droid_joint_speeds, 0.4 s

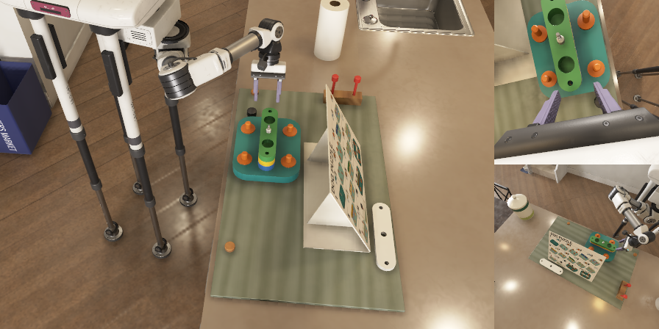R joints 66 114 -72 128 -75 105 -40, 602 -48 148, 9 -36 -93, -97 -25 0, 63. Torso joints 634. Base. Camera 929 -1231 1226, -21 62 -76, 95 33 1

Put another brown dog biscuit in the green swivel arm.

[-0.25, -0.08, 0.14, 0.18, 0.39, -0.25, 0.50, 0.49, 0.000, 0.000, 0.000, 0.000]
